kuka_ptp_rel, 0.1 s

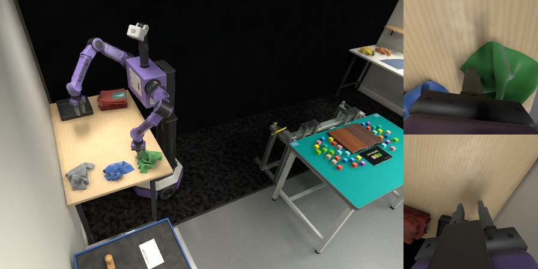R joints 133 2 26 92 -12 -57 -64, 525 -96 998, 0 0 -100, 91 42 0, 34. L joints 140 64 -11 133 50 45 -65, 280 345 821, 0 0 -100, -88 47 0, 0. Torso joints 810. Base. Camera 761 1651 2219, -47 -60 -65, -83 56 8

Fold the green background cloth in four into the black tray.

R: PTP_REL {A1 0.05, A2 -0.04, A3 0.05, A4 -0.09, A5 0.10, A6 -0.18, A7 0.06}
L: PTP_REL {A1 1.79, A2 -0.11, A3 -1.28, A4 0.46, A5 0.74, A6 0.09, A7 -0.80}
L: GRIP(2.9)
SET_torso({t1 -0.9})
